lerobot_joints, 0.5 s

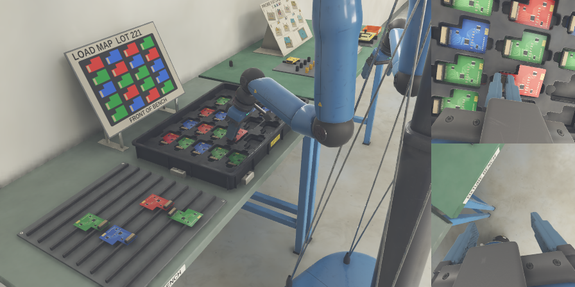R joints 51 -11 121 10 -86 -23, 341 -474 114, 39 -20 -90, -45 -89 0, 94. L joints -5 -14 115 -8 -81 24, 424 218 62, 34 11 -93, 33 -94 1, 10. Torso joints 799. Base. Camera -486 962 729, 69 -51 -51, -62 -79 -4
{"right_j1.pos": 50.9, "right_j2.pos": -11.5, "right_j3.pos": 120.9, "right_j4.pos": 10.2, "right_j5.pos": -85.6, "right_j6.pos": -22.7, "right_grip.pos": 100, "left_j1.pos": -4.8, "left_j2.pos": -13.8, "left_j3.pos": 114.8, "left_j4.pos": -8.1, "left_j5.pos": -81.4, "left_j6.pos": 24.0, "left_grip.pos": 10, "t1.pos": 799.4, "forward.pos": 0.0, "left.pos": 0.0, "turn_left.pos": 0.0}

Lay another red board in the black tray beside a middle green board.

{"right_j1.pos": 50.8, "right_j2.pos": -11.5, "right_j3.pos": 120.9, "right_j4.pos": 10.2, "right_j5.pos": -85.5, "right_j6.pos": -22.6, "right_grip.pos": 100, "left_j1.pos": -4.5, "left_j2.pos": -13.3, "left_j3.pos": 112.5, "left_j4.pos": -7.4, "left_j5.pos": -81.4, "left_j6.pos": 23.8, "left_grip.pos": 0, "t1.pos": 799.4, "forward.pos": -0.1, "left.pos": -0.1, "turn_left.pos": 0.0}
